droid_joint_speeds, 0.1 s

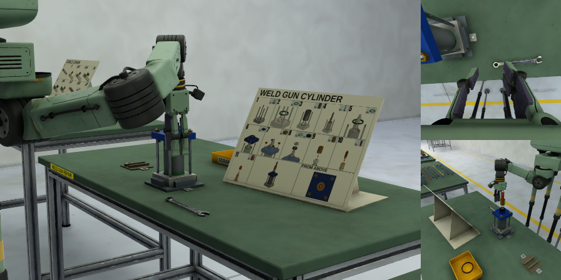R joints 78 99 -68 127 -70 97 59, 584 -65 141, 6 6 -100, -11 -99 -7, 50. Torso joints 570. Base. Camera -193 -1353 408, 56 81 -17, 82 -57 0

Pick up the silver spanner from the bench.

[0.15, 0.08, -0.07, 0.05, 0.01, -0.01, -2.14, 0.58, -0.018, 0.000, 0.000, 0.00]
